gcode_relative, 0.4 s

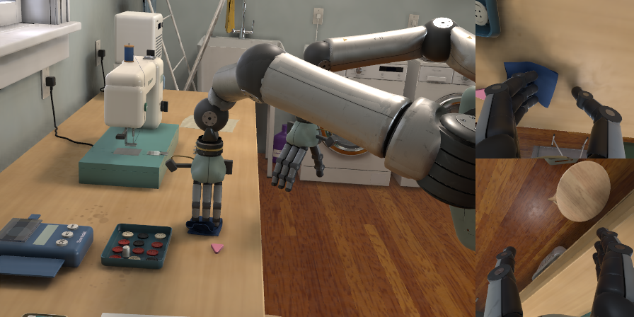R 613 -96 75, 0 0 -100, 0 100 0, 126, tips 0 -75 145, 23 74 147, 0 74 147, -23 74 147. L 668 171 21, -1 1 -100, 74 -67 -2, 55, tips 0 37 145, 23 -36 147, 0 -35 147, -23 -35 146. Camera -251 1005 556, 67 -68 -30, -69 -72 7

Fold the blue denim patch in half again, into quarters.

T2 G91 G1 X-1.3 Y1.2 Z13.8 A-0.6 B-0.1 C0.0 S55.9
T2 M100 (middle) 0.0 -1.0 -0.1
